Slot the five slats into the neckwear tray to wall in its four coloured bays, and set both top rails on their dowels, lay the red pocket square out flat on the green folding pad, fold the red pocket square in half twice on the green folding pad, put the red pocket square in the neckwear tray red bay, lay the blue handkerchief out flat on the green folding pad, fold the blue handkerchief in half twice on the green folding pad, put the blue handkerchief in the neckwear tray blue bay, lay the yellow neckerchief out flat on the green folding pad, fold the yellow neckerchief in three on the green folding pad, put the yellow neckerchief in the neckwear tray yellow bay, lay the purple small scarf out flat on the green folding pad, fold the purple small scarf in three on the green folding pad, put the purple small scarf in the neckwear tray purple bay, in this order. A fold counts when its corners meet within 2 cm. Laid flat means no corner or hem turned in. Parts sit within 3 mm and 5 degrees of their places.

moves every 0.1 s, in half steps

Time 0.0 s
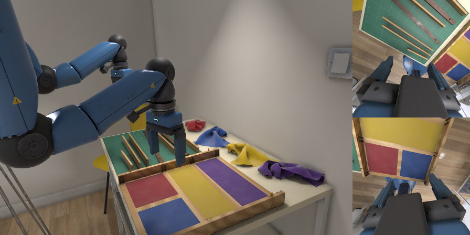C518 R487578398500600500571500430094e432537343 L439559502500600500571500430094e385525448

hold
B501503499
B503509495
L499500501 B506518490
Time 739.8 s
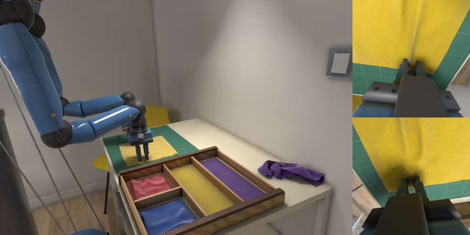C518 R454624486500600501593500536022e398566429 L435625534500600500407500463022e357567521

R500506500500500500500
R500506500500500500494 L499504501500500500493
hold
L500506500
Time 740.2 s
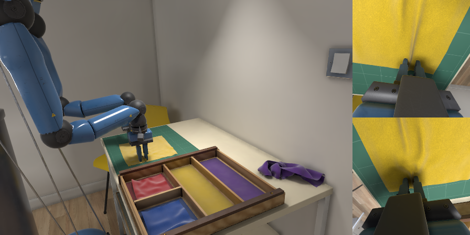C518 R454624486500600500593500536016e398566429 L435625534500600500407500463015e356567521

hold
hold
hold
R500504500500500500494 L500506500499500501495
hold
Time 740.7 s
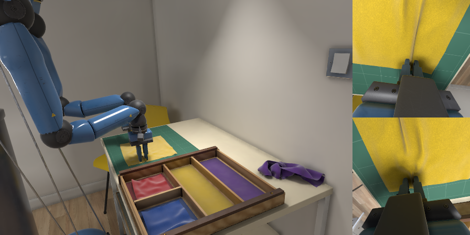C518 R454624486500600500593500536016e398566429 L435625534500600500407500462011e357567521

R500506500500500500494
L500506500500500500497
hold
L497506500500500500503
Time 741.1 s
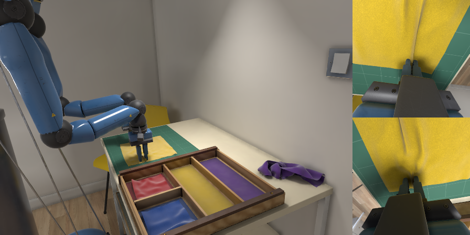C518 R454624486500600500593499536016e398566429 L435625534500600500407500462007e357566521

hold
hold
R500506500501500501496 L497506500499500501497
L500506500499500501497
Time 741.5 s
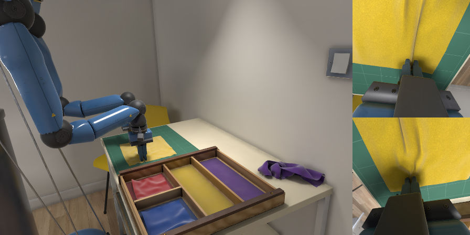C518 R454624486500600500593499536006e398566429 L435625534500600500407501462010e356567521

L500506500
hold
R499504499 L497506500499500501495
hold
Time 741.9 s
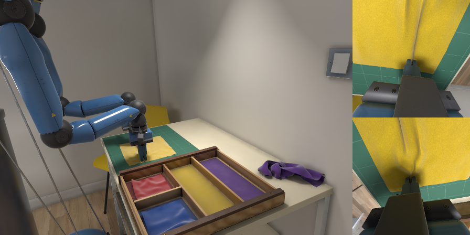C518 R454624487500600501593500536005e398566429 L435625534500600500407500463003e357567521

R499506499
L497506500500500500500
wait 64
R500500500500500500500
hold
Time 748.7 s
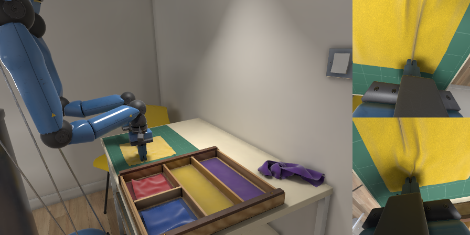C518 R454624486500600501593499536004e398566429 L435625534500600500407500463002e356567521

R501500501500500500495
hold
R500500500500500500506
hold
hold
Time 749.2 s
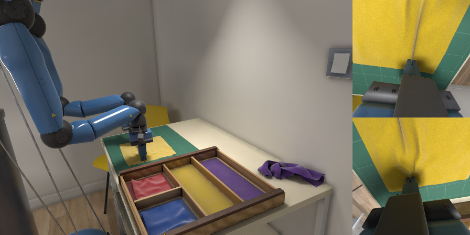C518 R454624486500600501593499536005e398566429 L435625534500600500407500463002e356567521

hold
R500500500500500500495
hold
hold
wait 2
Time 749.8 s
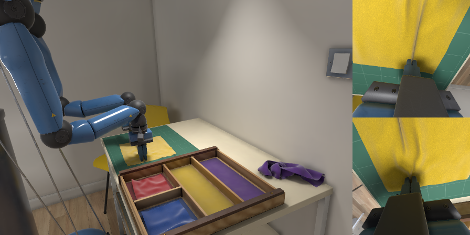C518 R454624486500600501593499536002e398566429 L435625534500600500407500463002e356567521

hold
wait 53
R501500501499500501500 L500504500499502501500
R503498503 L503500500
R507494504497500503500 L506496503499502501500
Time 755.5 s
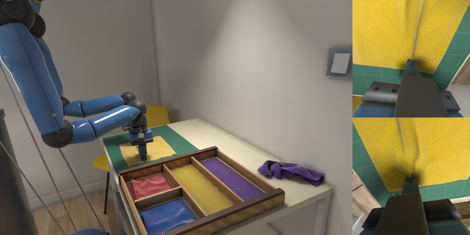C518 R455624487500600500593500536002e399566430 L435625534500600500407499463002e357566522

R510490504 L509490505497500503500
R511486502497500503500 L512484505499500504500
R511484502 L512484505
R512484505500500503500 L513484506500500503500
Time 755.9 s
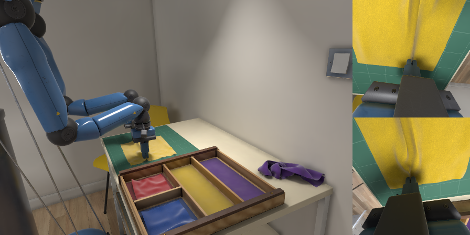C518 R457621487498600499593503536002e401566432 L438622535497600499407497464002e361566522

R512484505499500504500 L513484506499500504500
R514486505 L512486505497500503500
R514486505497500503500 L513486504497500503500
R514486505499500504500 L514486505
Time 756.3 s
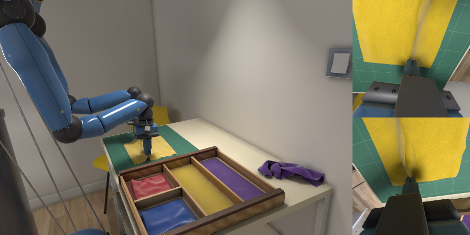C518 R459619488495600498593505536002e405565435 L440619536495600497407495464002e365565523

R514488505 L516488506500500503500
R516490506499500501500 L515490508499500504500
R517490508497500503500 L516488506499500504500
R517490505499500504500 L517488508
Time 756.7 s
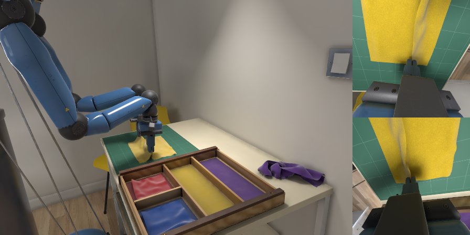C518 R463616490493600497593508536002e409564438 L444616538492600497407491464002e371564525

R517490505499500504500 L517492508499500501500
R517492508 L517494508497500503500
R517494508500500503500 L517494508499500504500
R517496508499500504500 L519494506
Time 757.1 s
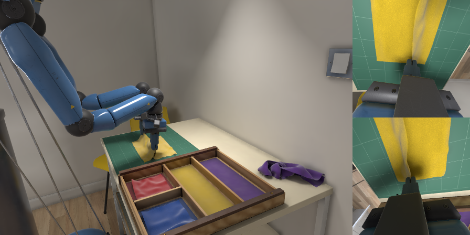C518 R467614491490599496593511536002e413562441 L448615540490599495407489464002e376562526

R517496508 L519496506500500503500
R517498508499500501500 L517498508499500504500
R520500508497500503500 L519498509
R519502506499500504500 L517502508497500503500
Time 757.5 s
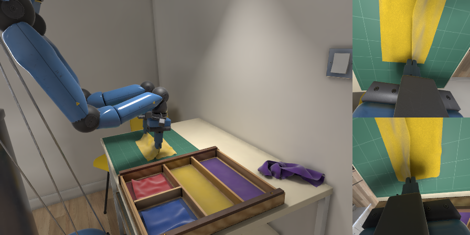C518 R471614493488599495592513536002e418560445 L452614541487599495408486464002e382560527

R517504508500500503500 L519504506
R517506508499500501500 L519506506500500503500
R519504509499500501500 L519506506500500503500
R517504508499500504500 L517506508497500503500
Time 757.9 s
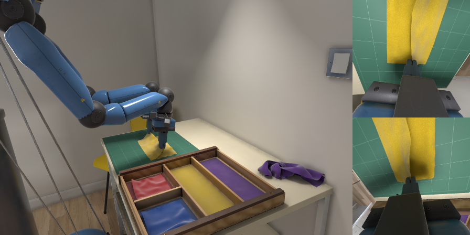C518 R475615495486599494592516536002e422557448 L456615543485599494408484464002e387557529

R517506505 L516506506497500503500
R517508505499500501500 L517508508
R516510506499500501500 L517510508500500503500
R517508508499500504500 L516510506499500504500
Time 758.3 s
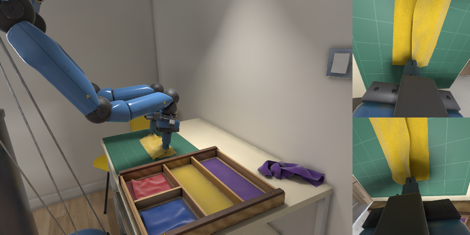C518 R479617496483598493592518536002e427554451 L460617544483598493408481464002e393553531

R517510508 L516510506
R517510508500500503500 L516510506499500501500
R514510505 L516508506500500503500
R516510506499500501500 L514510505499500504500
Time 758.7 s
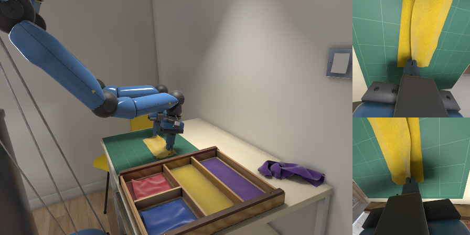C518 R483619498480598492591521536002e432550454 L464620546480598492409478465002e399549532

R514510505497500503500 L514510505
R513508504 L514508505499500501500
R510508504500500503500 L510506504
R507506504 L506504503499500501500
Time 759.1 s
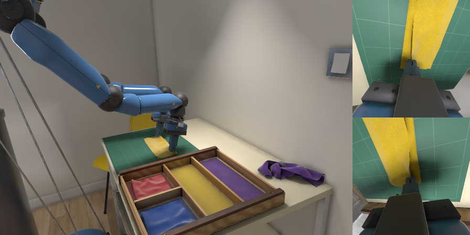C518 R486622499479597491591523536002e437546457 L467622547478597491409476465002e404545534

R506504503 L506504503
R504500501500500500500
hold
hold
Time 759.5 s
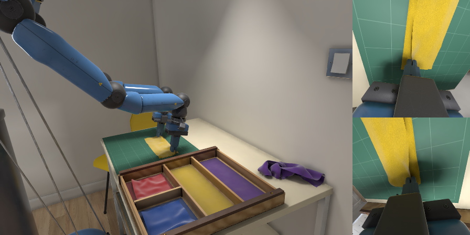C518 R487622499478597491590524536002e439544458 L468623547478597490410476465002e406543534

hold
hold
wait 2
R497498500 L500496500501498499500
R497496500501500499500 L499492499503498497500
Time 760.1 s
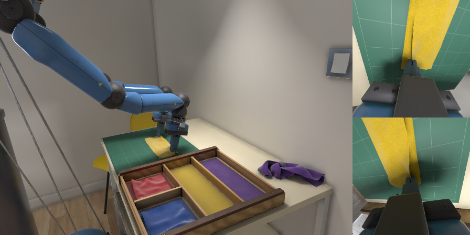C518 R487622499478597491590524536002e438544458 L468622547478597491410476464002e406543534

R497490500501500496500 L497488497503500497500
R496486499503500494500 L497486497504500496500
R496484499504500493500 L497484500503500494500
R496484499502500491500 L496484499503500494500
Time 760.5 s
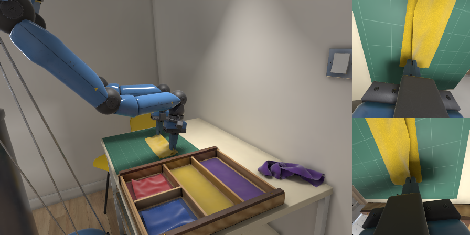C518 R486619499483598493591518536002e434548455 L467619547483598493409481464002e401547533

R496484499501500493500 L496482499503500494500
R494484497503500494500 L494484497503500494500
R494484497503500494500 L494484497501500493500
R493482496503500494500 L491484498503500494500
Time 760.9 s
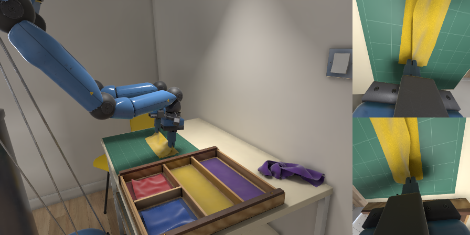C518 R485615498488599495592513536002e430552452 L466615546488599495408487463002e396551531

R491482495501500496500 L491484498503500494500
R490484496501500496500 L494482497503500494500
R493484499501500496500 L493484499
R493484499501500496500 L494486497500500497500
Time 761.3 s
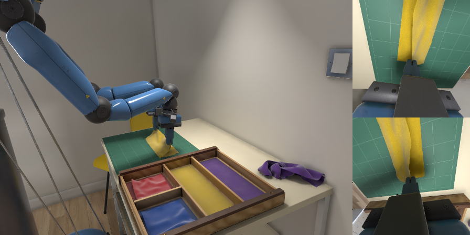C518 R483612498491600496593510536002e426554450 L465612546491599496408490463002e392554530

R496486499 L496486499501500496500
R497488497501500499500 L497486500
R499490499501500499500 L500490500501500499500
R501494501501500499500 L504494501
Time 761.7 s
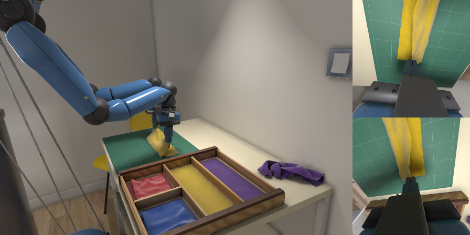C518 R483609498493600497593508536002e425556449 L464609546493600497407492463002e390555530

R507500504 L507500504
R510506504 L510506504
R512512505 L512510505
R512514505 L512512505
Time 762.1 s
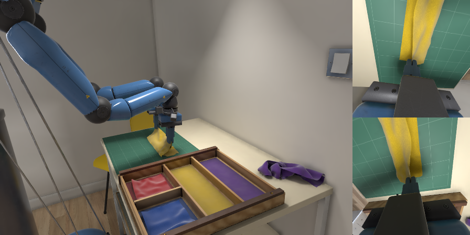C518 R485611499493600497593507536002e426555450 L466611547493600497407492463002e392554530

R512512505 L512514505
R510512504499500501500 L512514505500500500500
R510514504 L512512505499500501500
R510514504500500503500 L510512504499500504500
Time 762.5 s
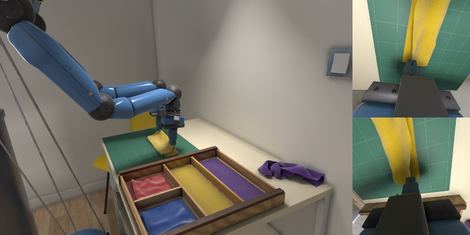C518 R487614500492600497593509536002e429552452 L469614548492600496407491463002e396552531

R507512504499500504500 L509512502
R506510503499500504500 L506512503497500503500
R504512501499500504500 L506514503497500503500
R503514503499500504500 L506514503499500504500
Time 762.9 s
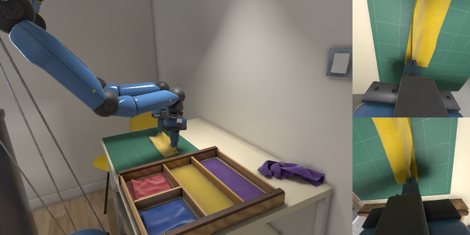C518 R489617500488599496592513536002e432550454 L470617549489599495408488463002e400549533

R504514504497500503500 L504514501499500504500
R504514501497500503500 L506514503499500504500
R503512500499500504500 L503514503499500504500
R500512500499500504500 L501510501499500504500
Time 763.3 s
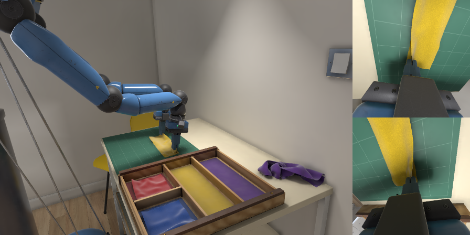C518 R489621500485599494592516536002e436547456 L471621549485599494408484463002e404545534

R501508501 L501508499
R501504501499500501500 L501504499499500501500
R500502500 L500502500
hold
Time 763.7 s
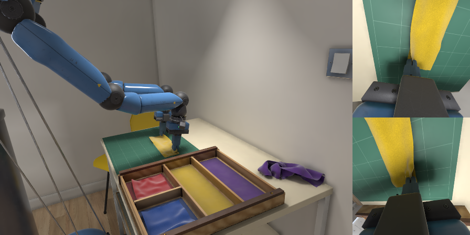C518 R490622501484598493592517536002e437545458 L472621549484598493409483463002e406543534

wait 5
R500500500500500500511 L500500500500500500514
L500500500500500500511
hold
hold
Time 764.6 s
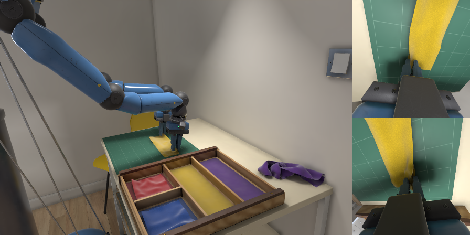C518 R490622501484598493592517536013e437545458 L472622549484599493409483463009e406543535

hold
hold
hold
hold
R503498500501500499500 L501498501
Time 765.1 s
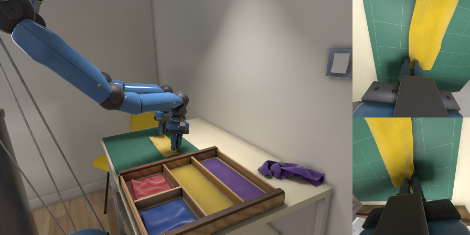C518 R490622501484598493592517536013e437545458 L472622549484598493409483463013e406543535

R506496503 L506496503503500497500
R510496504501500496500 L510494504503500494500
R513494504502500491500 L512494505501502493500
R514492505504500490500 L513492506504502490500
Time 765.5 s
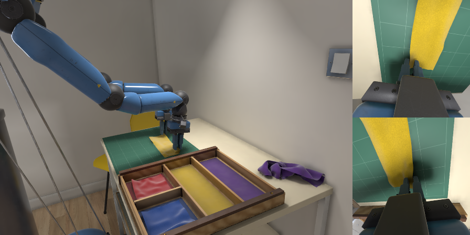C518 R492621501488599495592514536013e437545457 L474621550488599495408486464013e406543534

R515488508505500488500 L514490505505500488500
R513484506505500488500 L513484504505500488500
R510480504504498490500 L510478504504500490500
R504472501504498493500 L504472501504500493500
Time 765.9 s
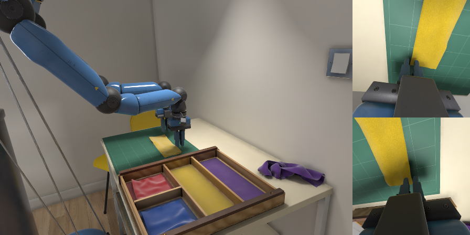C518 R495617503497600498593504537013e435548456 L477616551497600499407496464013e402546533

R497466500503500494500 L497466497503500494500
R489466498503502494500 L487466494501500496500
R480470495 L478470491
R470474492 L471474484501500499500
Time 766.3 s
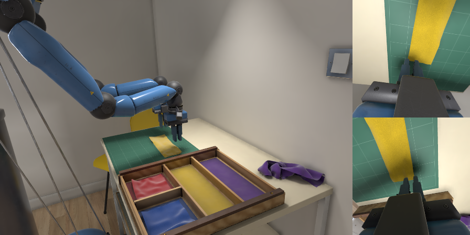C518 R492609502500600500593500536013e430552453 L474609550499600500407499464013e397551532

R463478488500498500531 L464478480501500499531
R458480486 L459482479
R460480488 L461482481
R464482489 L464484483
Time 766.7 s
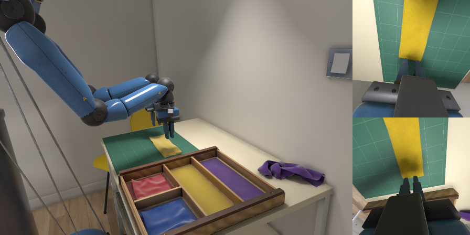C518 R484605500500600500593500537013e423556449 L466605546500600500407500464020e389556529

R470486492 L471488487
R476492494 L480490490
R483494495 L485492492
L491498495
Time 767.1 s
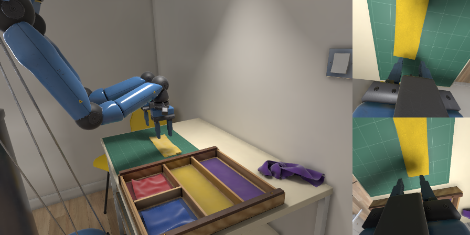C518 R479603498500600500593500537044e419559447 L461603543500600500407500464044e384558527

hold
hold
hold
hold
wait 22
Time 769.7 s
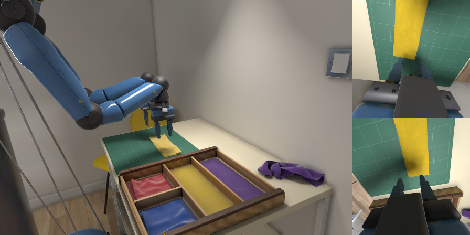C518 R479603498500600500593500537044e419559447 L461603543500600500407500464044e384559527

R499508499500500500503 L500508500500500500503
R499518499501500499500 L500516500500500497500
R500528500 L499526499
R501534499501500496500 L499534499501498496500
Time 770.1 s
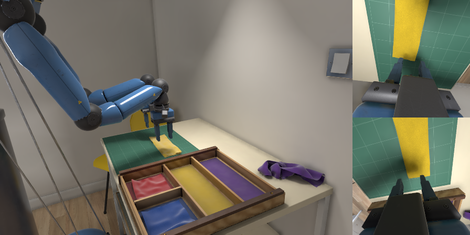C518 R479607498500600501593500537047e419559446 L461607543501600500407501464044e383559527

R500540497503500494500 L499540499501498496500
R499542499501500496500 L497542500501498496500
R499540499501500496500 L499540499501500496500
R500536500 L499536499501500496500
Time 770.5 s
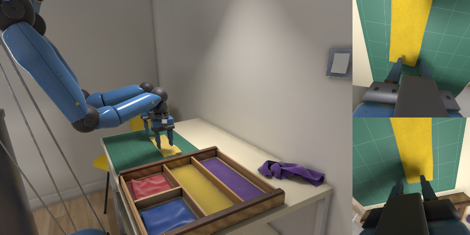C518 R479616498504600502593496537047e416560444 L460616543504600501407504463047e380560527

R500528500 L499528499
R501520499501500499500 L497522500
R501516499 L500518500
R499514499 L500514500
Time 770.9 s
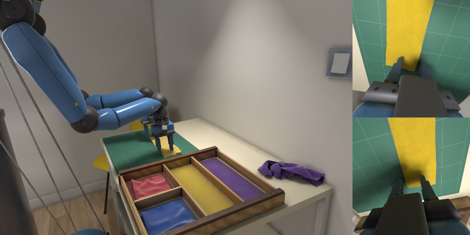C518 R479621497505600502593495537047e416560444 L460622543505600501407505463047e379561526

R500510500 L500508500
R500506500 L499506501
R500502500
hold
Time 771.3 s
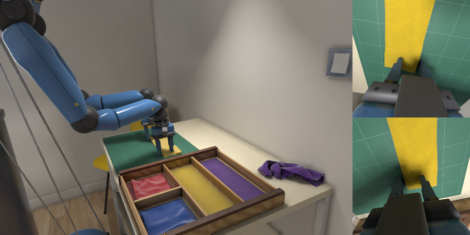C518 R479623498505600502593495537047e416560444 L460623543505600501407505463047e379561526

hold
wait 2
R500502500 L500502500
R499504501 L500504500
R499504501 L500504500
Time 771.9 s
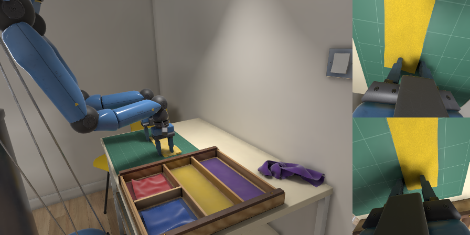C518 R479624498505600502593495537047e416560444 L460624543505600501407505463047e379561526

R500504500 L500504500
R500504500
R499504499 L500504497
R499504499
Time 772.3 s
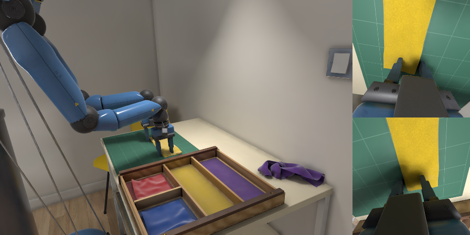C518 R479624498505600502593495537047e416560444 L460624543505600501407505463047e379561526

L500502500
hold
hold
L500504500
R499506499499500501500 L500504500500500503500
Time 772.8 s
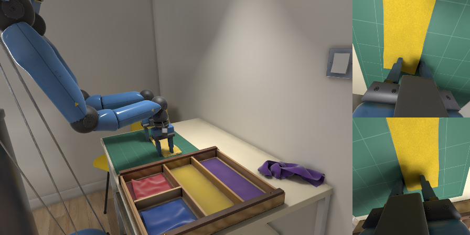C518 R479624498505600502593495537047e416560444 L460624543505600501407505463047e379561526

hold
R499504499499500501500
R500504500499500501495 L500504500500500500495
R503504500 L501504501
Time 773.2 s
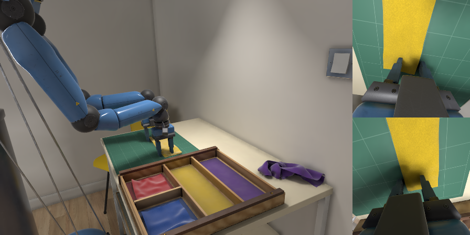C518 R479624498504600501593496537047e417560445 L460625543503600501407504463047e380560526

R504504501500500500490 L504504501500500500490
R507504501 L507504504
R509504502500500500486 L507504504499500499486
R506504503 L506504503
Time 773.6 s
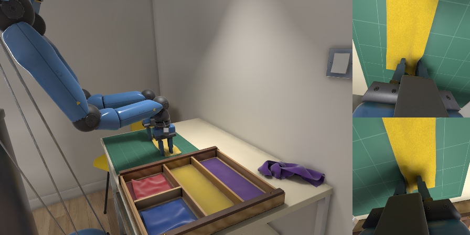C518 R480624498504600501593496537032e417560445 L461625543504600501407504463032e381560527

R504506501501500501495 L506504503500500500495
R506506503 L506504503
R506504500499500501494 L506504503499500501495
R507504501 L506506503
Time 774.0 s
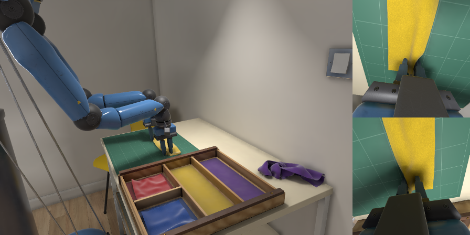C518 R481624498504600502593496537022e418559446 L462624544504600501407504463022e382559527

R507506501500500500495 L504506504500500500495
R507506501 L504506504
R504504501499500501494 L503504503500500503494
R507504501 L506504503
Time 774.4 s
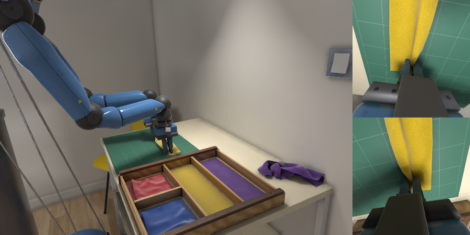C518 R482624499504600502593496537012e419558447 L463624544504600501407504463012e384559527

R507506501500500500496 L507506504500500500497
R507506501 L507506504
R506506500500500500495 L503506503500500500495
R507506501 L504504504
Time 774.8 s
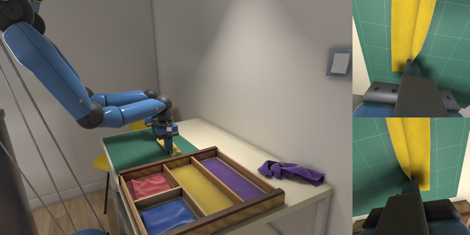C518 R483624500504600502593495537003e420558447 L465624544504600501407504463003e385558528

R506506500499500501500
L503506503
hold
R501504499500500500490
